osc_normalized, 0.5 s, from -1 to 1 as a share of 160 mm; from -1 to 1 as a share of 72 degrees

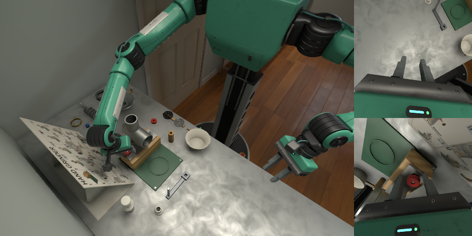R 684 -139 105, -34 0 -94, 71 -65 -26, 47. L 485 357 263, 40 -23 -89, -61 -78 -8, 33. Base. Camera 891 289 864, -50 -39 -77, -63 77 2

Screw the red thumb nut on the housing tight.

[-0.002, -0.005, -0.002, 0.259, 0.000, 0.713, 0.15, 0.000, 0.000, 0.000, 0.000, 0.000, 0.000, 0.39, 0.000, 0.000, 0.000]
